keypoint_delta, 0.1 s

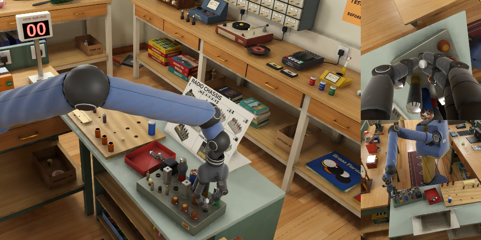R 167 1026 1093, -3 100 0, -98 -3 -19, 5, tips 0 -14 176, 15 13 177, -15 13 178. Base. Camera 1127, 3 53 85, 100 -6 0

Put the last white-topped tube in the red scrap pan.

R500498499496500500506500501t500513495i500490496m500489496 B500500500
